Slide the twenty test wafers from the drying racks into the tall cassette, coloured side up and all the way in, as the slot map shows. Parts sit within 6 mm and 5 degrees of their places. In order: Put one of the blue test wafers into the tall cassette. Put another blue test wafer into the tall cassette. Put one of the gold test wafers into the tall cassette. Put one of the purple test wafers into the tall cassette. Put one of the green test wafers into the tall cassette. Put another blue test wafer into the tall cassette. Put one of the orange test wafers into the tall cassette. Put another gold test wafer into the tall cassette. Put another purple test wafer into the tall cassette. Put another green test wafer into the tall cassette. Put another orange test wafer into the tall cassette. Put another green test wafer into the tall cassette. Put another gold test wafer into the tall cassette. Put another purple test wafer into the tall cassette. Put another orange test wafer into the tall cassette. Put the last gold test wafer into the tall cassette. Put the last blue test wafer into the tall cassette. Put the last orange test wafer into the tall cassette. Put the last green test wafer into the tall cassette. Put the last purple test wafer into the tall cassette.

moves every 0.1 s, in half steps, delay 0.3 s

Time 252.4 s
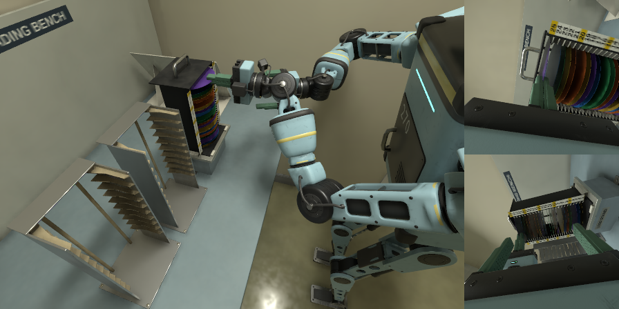C547 R517611426400500493500600500110e617602492 L478587408405500531500600500000e553632332

hold
hold
L502500499500500500514
L500500500500500500510
hold
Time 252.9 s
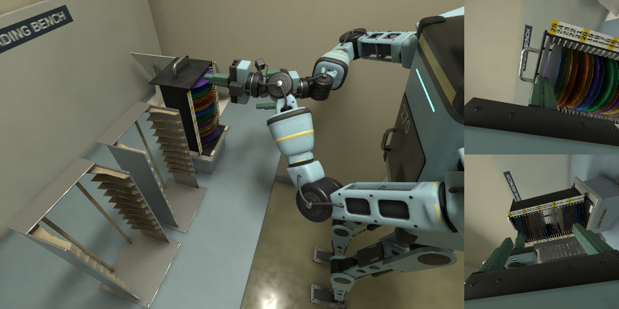C547 R517611426400500493500600500110e617602492 L477587409405500531500600500000e552631333

L500500500
hold
hold
L506500498
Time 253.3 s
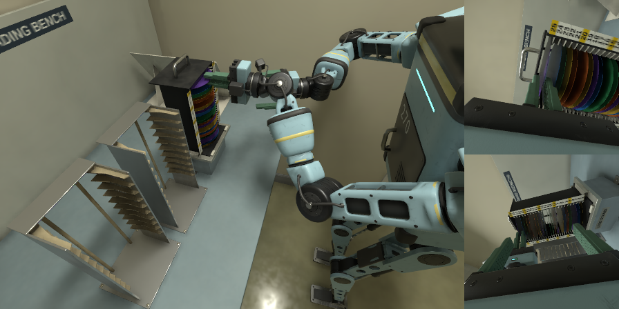C547 R517611426400500493500600500110e617602492 L477587409405500531500600500010e552631333

L513500496
L523500493
L528500489
L524502490
L515502493
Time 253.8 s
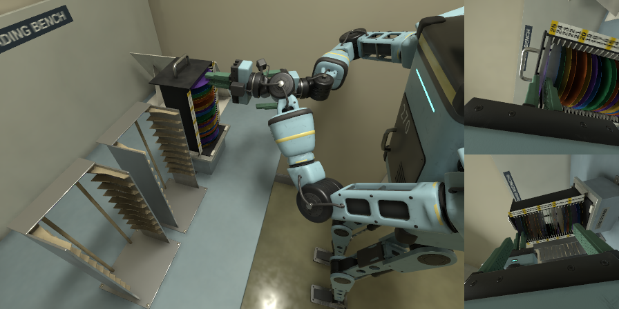C547 R517611426400500493500600500110e617602492 L479587408405500531500600500010e553633332

L508502498
hold
hold
hold
